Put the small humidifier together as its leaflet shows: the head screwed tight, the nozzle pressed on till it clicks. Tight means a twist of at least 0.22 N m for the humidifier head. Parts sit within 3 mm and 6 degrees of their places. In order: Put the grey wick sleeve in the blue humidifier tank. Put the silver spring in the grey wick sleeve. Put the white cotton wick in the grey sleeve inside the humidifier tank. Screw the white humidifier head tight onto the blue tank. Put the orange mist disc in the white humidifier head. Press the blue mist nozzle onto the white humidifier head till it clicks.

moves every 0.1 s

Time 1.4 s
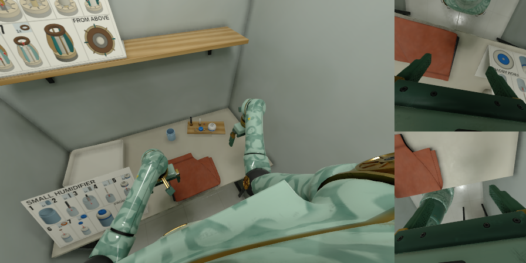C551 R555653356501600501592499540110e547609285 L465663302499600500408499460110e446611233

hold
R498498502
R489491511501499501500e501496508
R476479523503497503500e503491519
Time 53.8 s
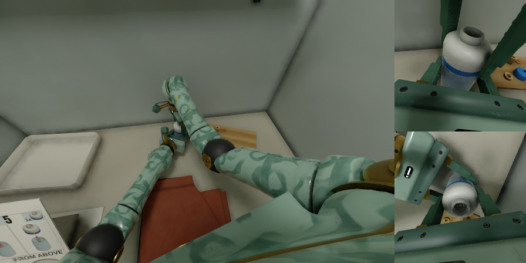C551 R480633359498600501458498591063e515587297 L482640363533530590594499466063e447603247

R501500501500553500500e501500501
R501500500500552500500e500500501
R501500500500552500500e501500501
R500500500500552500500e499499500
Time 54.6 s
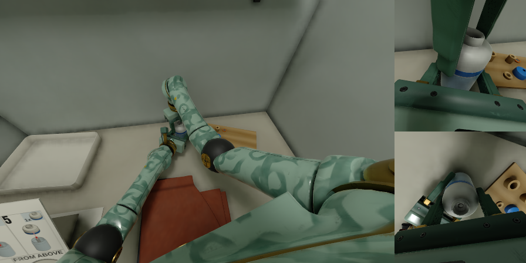C551 R480633360501600501582498557063e514587296 L482640362534530589594499465063e446603247

R501500500500523500500e499500499
R501499500500512500500
R501499500500504500504
hold
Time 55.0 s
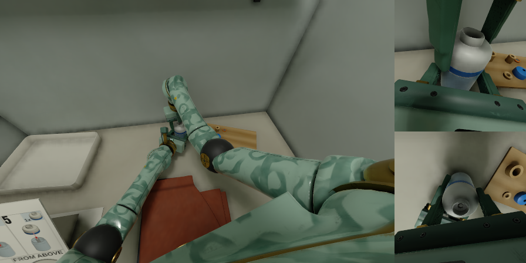C551 R480632360501600501592499539062e514586296 L482639362534530589594500465063e446603247

R500500500
hold
hold
R501500500501510500500
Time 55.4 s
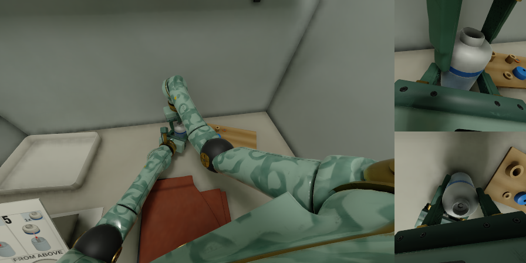C551 R480633360501600501592499539062e514586296 L482640362534530589594499465063e446603247

R501500500501518499500
R500500500500515499500
R500500500500508500500
hold
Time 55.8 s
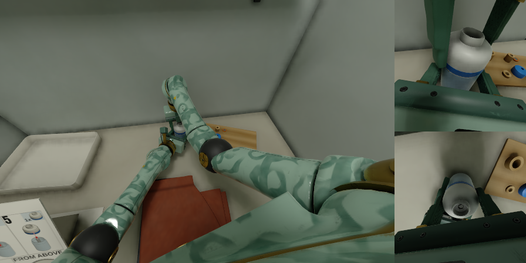C551 R480633360501600501597499526063e513586296 L482640362535530588593499463063e444603247

hold
R500500500500504500514
R500500500500504500513
hold
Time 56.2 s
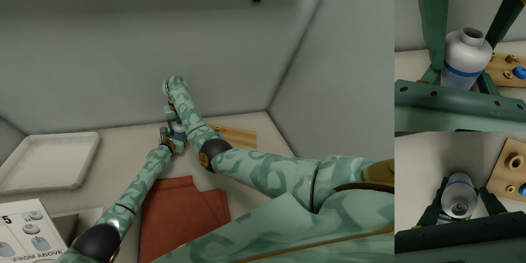C551 R480633360501600501597499524076e513586296 L481639362534530589594499465063e446603247

L501500500
R500497499
R500485499
R501473500
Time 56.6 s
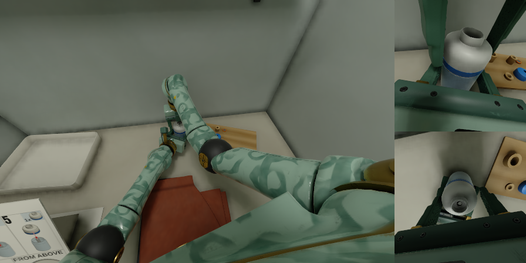C551 R480630360501600501597499523076e513586296 L481640363532530590594499466063e447603247

R503467501500497500500e506496509
R507468502500493499500
R519480504500490499500
R531495505500488500500
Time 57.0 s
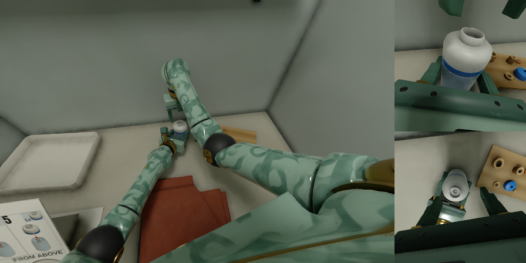C551 R484618361502600502595498531076e517585300 L481640363533530590594499466063e447603247

R541506506499488500500e532515507
R547512508499488500500e536516506
R550514508499487500500e536515503
R551514508500487500500e535513502
